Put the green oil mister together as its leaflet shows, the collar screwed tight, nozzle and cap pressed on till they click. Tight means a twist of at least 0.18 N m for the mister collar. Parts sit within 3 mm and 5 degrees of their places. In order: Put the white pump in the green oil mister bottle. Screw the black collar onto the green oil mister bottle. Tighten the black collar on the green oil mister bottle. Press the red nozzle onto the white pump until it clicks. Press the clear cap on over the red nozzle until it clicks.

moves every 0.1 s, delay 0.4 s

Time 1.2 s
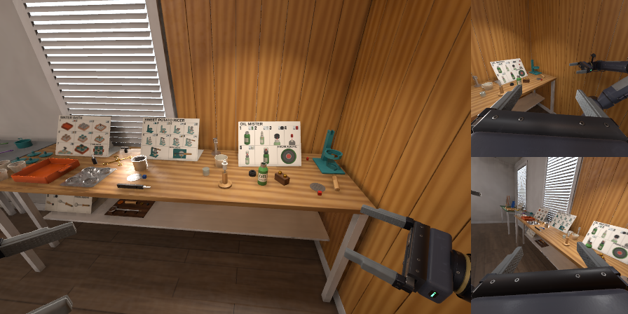C527 R563576317427507568565478573110e557558219 L446558290582507557557507418110e430550186

hold
R498505506499501500500
R495514516497503499500
R491524527495504499500
R487531536493506498500
R486535540492507498500
R486537542492508498500
R486537542492509498500
R485537543491509498500
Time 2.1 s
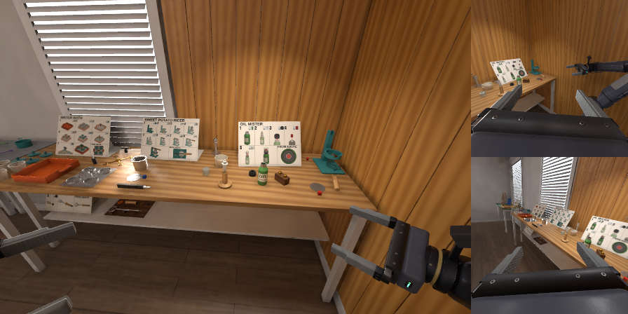C527 R562581323429510570567480571110e558556222 L446558290582507557557507418110e430550186

R486536542490510497500
R486536542490510497500
R486537542490510497500
R485536542490510498500
R485536542489511498500
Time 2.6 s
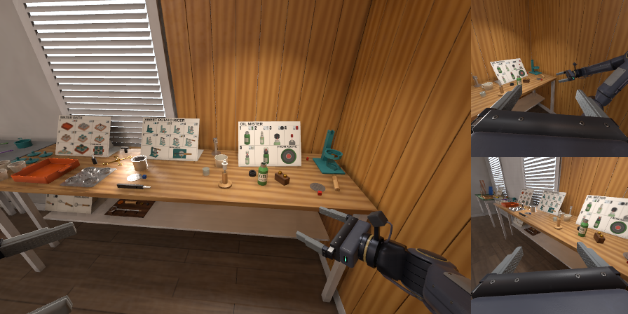C527 R554600344439523576576487564110e562549237 L446558290582507557557507418110e430550186

R485536542489511497500
R485537542488511497500
R484536540488512497500
R483536539488512497500
R482536539488512497500
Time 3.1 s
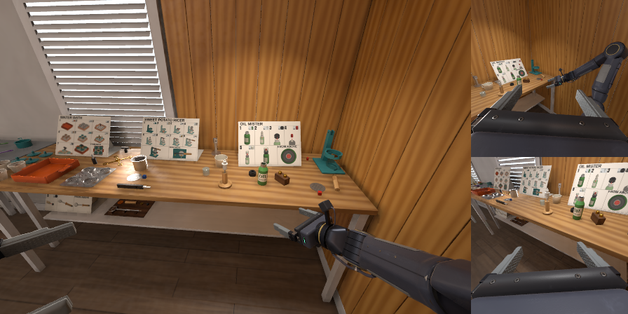C527 R547620368456541580586496550110e566544260 L446558290582507557557507418110e430550186

R481536538487513497500
R481534534487513496500
R484527527490510497500
R489517519494507498500
R495508510497504499500
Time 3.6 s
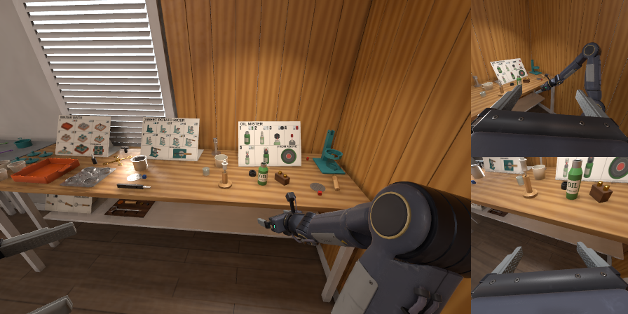C527 R538639388474560576594500533110e560544290 L446558290582507557557507418110e430550185

hold
R501499500
hold
hold
R500497500 L500498499
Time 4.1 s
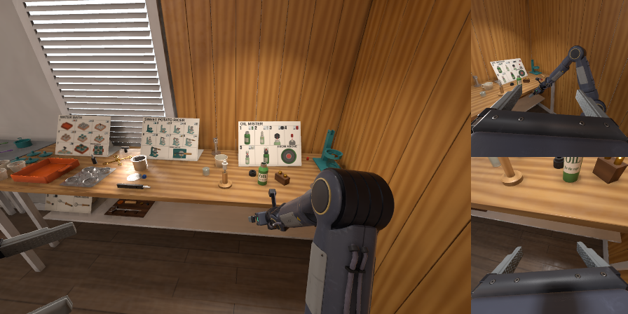C528 R533650398486571569598500520110e547548308 L446558290582507557557507418110e431550185

R500493500e500494500 L500493499e500494500
R500487499e500487501 L500487499e500486500
R501480499e499480501 L501480499e500479500
R501476499e501478499 L501476499e500478500
R500471499e505476495 L500471499e500478500
R500472499e504477496 L500473499e500478500
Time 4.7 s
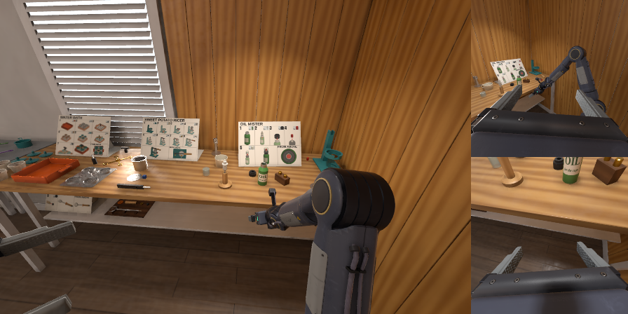C528 R532649398486571569598500520110e547549307 L446558290582507557557507418110e431551185

R500475499e502478499 L500476498e500478500
R500479500e500479501 L501479499e500478500
R500477500e500478500 L500477499e500478500
R501479499e499479501 L500479499e500479500
R501478499e499478500 L500478499e500478500
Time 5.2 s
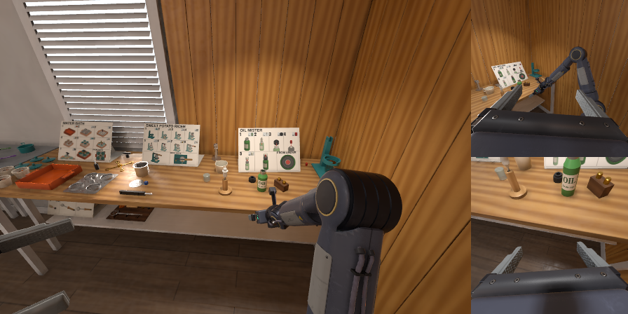C527 R533648398486571569598500520110e548549306 L446556290582507557557507418110e430551186

R500479499e499478501 L501479499e500478500
R500477499e499477500 L501478499e500477500
R500477499e500478500 L500478498e500478500
R500478499e500478500 L500478498e500479500
R500477499e501478500 L500477499e500478500
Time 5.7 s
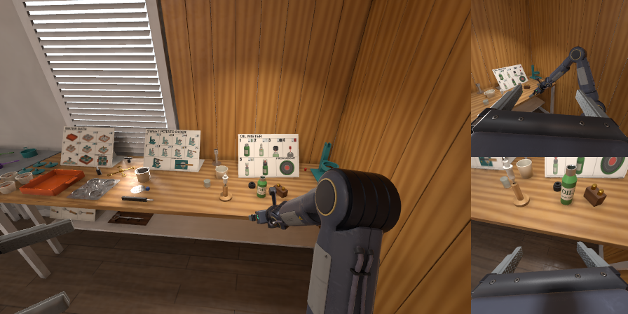C527 R533648398486571569598500520110e548549307 L446556290582507557557507418110e431551186

R500478499e500479500 L501478499e500479500
R500479499e499479501 L500479499e500478500
R501483499e495480504 L500484499e500478500
R501490499e495486505 L500491499e500484500
hold
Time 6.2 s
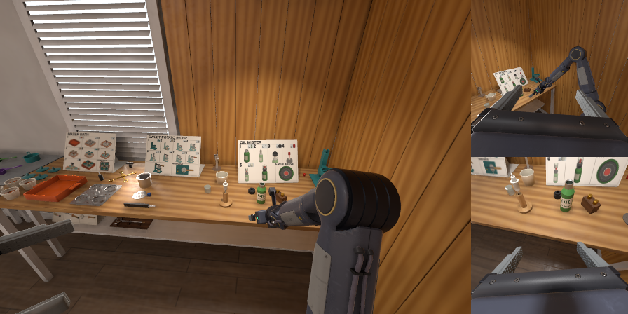C527 R532648398486571569598500520110e548549307 L446557290582507557557507418110e431551185

hold
hold
L501498498
hold
B501499500
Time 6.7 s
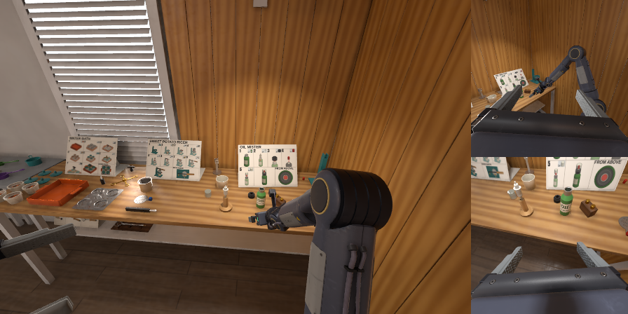C527 R533650398486571569598500520110e547548308 L446559290582507557557507418110e431550186

B504495500
B509490500
B515483500
B521476500
B526470500
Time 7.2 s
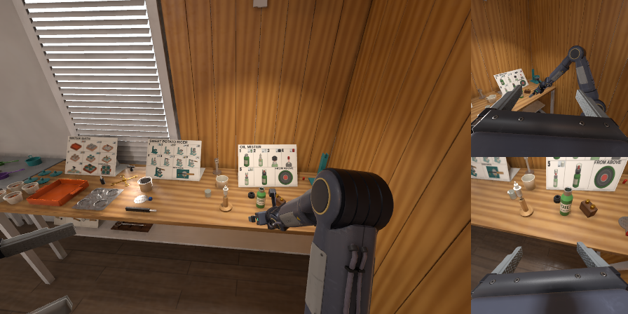C527 R533650399486571569598500520110e547548308 L446558290582507557557507418110e431550186

B531465500
B535460500
B539455500
B542451500
B545447500
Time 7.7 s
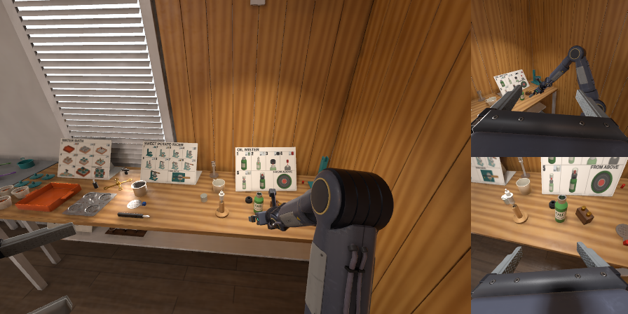C527 R533650399486571570598500520110e546548306 L446558290582507557557507418110e430550184

B547446500
B550443500
B550443500
B550442500
B548445500
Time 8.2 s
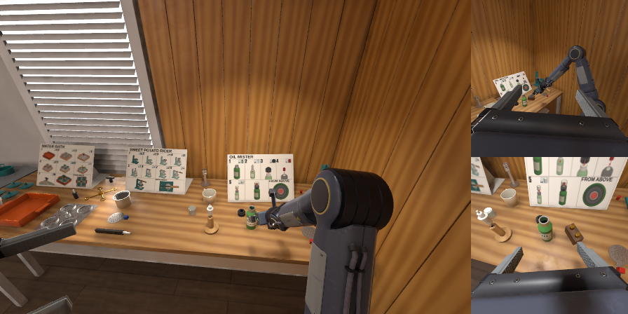C528 R533650398486571569598500520110e547548308 L446558290582507557557507418110e431550185

B548445500
B546447500
B543450500
B539455500
B536459500
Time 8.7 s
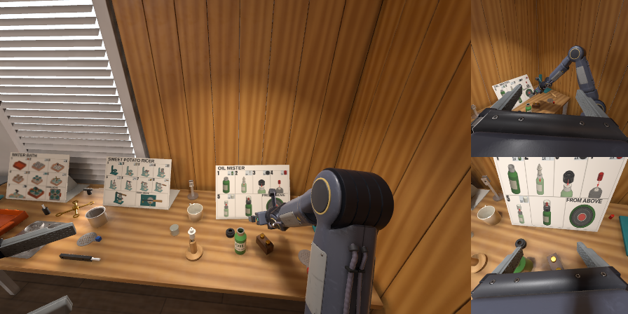C527 R533650398486571569598500520110e545548304 L446558290582507557557507418110e429550182

B532463500
B526469500
B521476500
B516482500
B511488500
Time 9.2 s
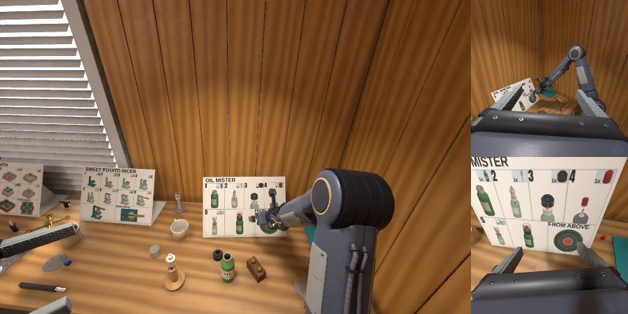C528 R533650398486571569598500520110e546548305 L446558290582507557557507418110e429550183

hold
hold
hold
hold
hold
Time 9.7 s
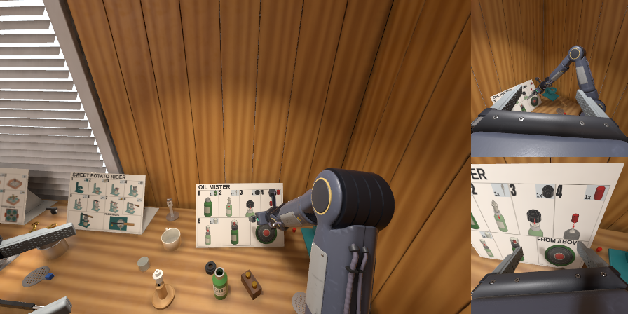C528 R533650398486571569598500520110e547548307 L446558290582507557557507418110e430550184

L499512506497497502460
L496526512494494504460
L494540518491491505460
L493549523489489507500
L492553525488488508460
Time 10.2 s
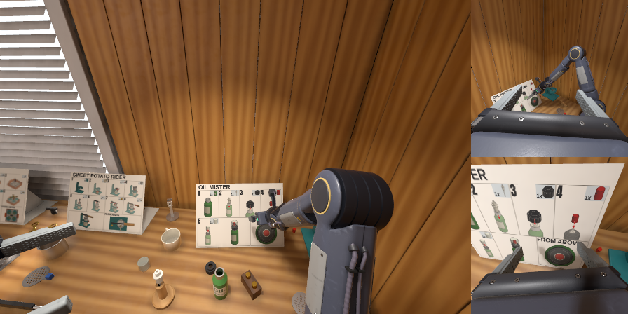C528 R533650398486571569598500520110e547548308 L446559290582507557557507418110e431550185

L492554526487488508460
L491553525487488507468
L491552524488488508500
L491553523488488508500
L491553524488487508500
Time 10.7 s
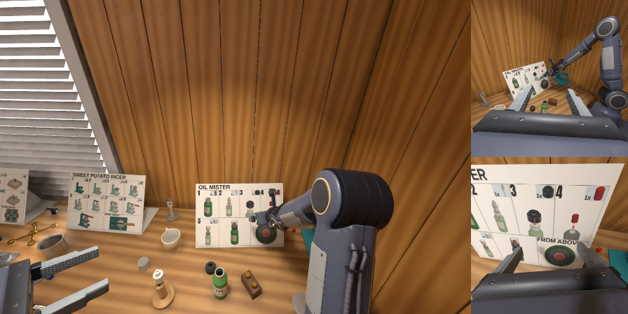C527 R533650398486571569598500520110e547548308 L442581302569527567570500429063e430548190

L491553524487487508500
L491553523487487508500
L491552523488488508500
L491551523488488507500
L491551522488488507500
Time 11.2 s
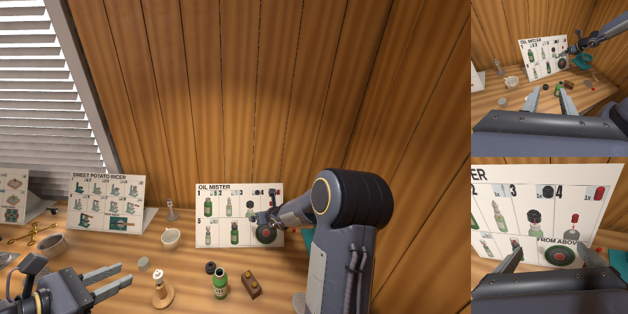C527 R533650398486571569598500520110e547548308 L438609315549550571584496445038e424544203

L491547520489488507500
L493535515492491506500
L496522510495494504500
L498510504
hold
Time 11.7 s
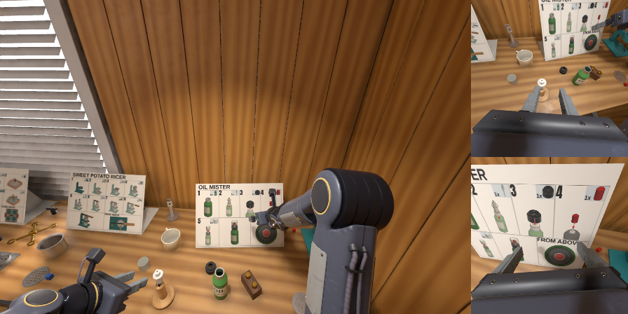C528 R533650398486571569598500520110e547548307 L433636327527570566593497464038e415544226

hold
hold
hold
hold
hold
L501499498
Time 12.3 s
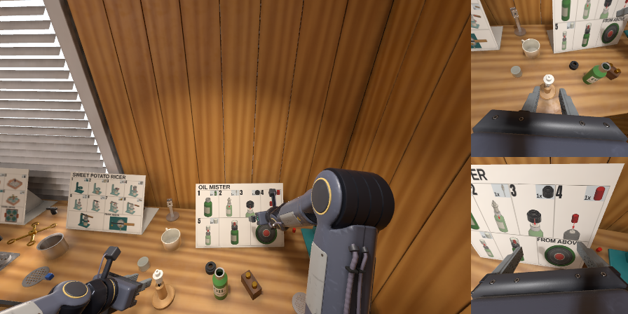C528 R533650398486571569598500520110e547548307 L432644331519575563596500471038e415544238

hold
L500499498
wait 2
L502505508499500500500
L504512516
L505517522499500501500
L505518522
L506518520
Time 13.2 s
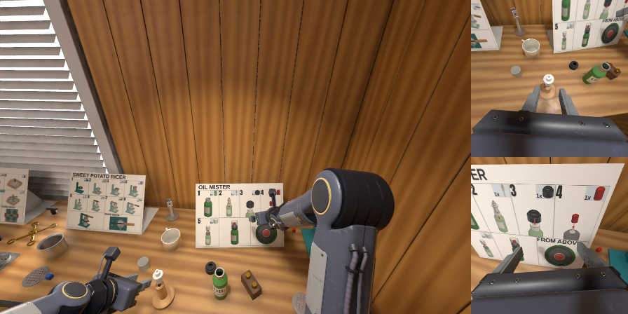C528 R533650398486571569598500520110e547548307 L432644330519575563596500471038e415544238

L505518516
L503514513
L503510509500500500500
L502505504
L501502501
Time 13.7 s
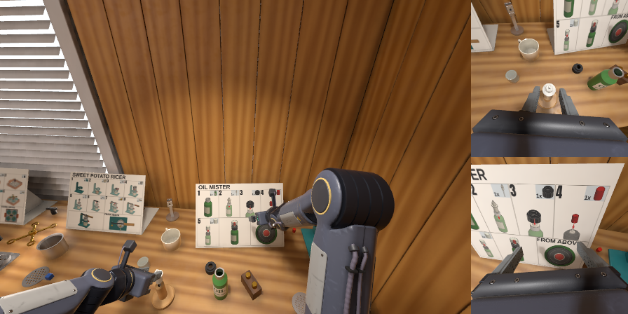C528 R533650398486571569598500520110e547548307 L434653341518576562596500471038e413549253

L500500500
hold
hold
L500499499500500500470
hold
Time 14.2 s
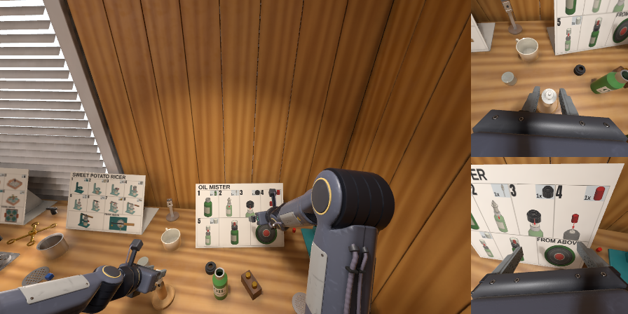C528 R533650398486571569598500520110e547548307 L435657345518577562596500471038e411553259

hold
hold
hold
hold
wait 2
L500488499
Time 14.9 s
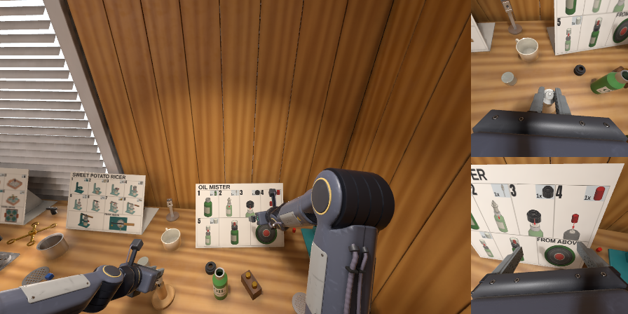C528 R533650398486571569598500520110e547548307 L435657345518577562596500471020e411553260

L500476499
L500466499
L500464499
L500463500
L502465500
L510467500500502500500
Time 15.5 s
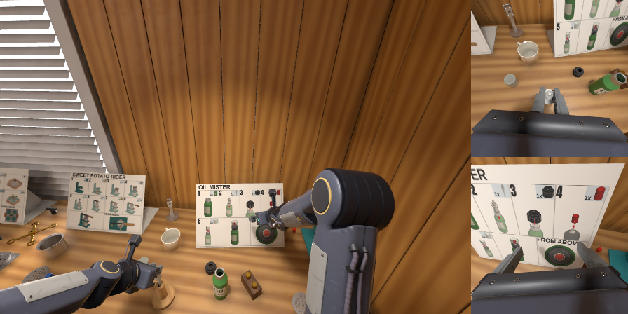C528 R533650398486571569598500520110e547548307 L436651345518576562596500471016e416550257

L521469501500505500500
L534472502501508500500
L543477503501510500500
L548479504501511499500
L546481504500510499500
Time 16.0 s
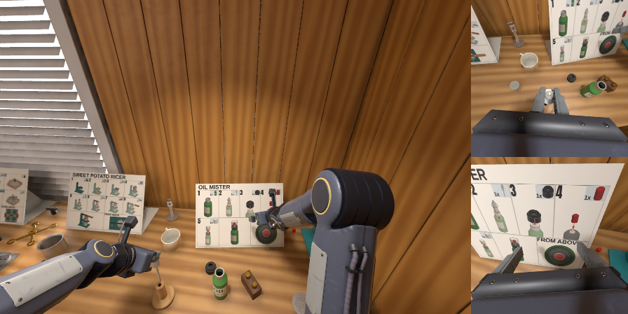C528 R533650398486571569598500520110e547548307 L438634346520576561595500469016e428542247

L536486503500507499500
L525490501501505500500
L512495500
L504497499
hold
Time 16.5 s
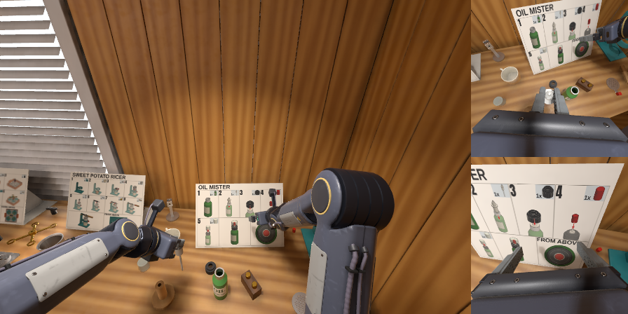C528 R533650398486571569598500520110e547548307 L460623348530576558589500454016e435541245

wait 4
L499499498
hold
hold
L499500499
hold
L502499499
L512499498
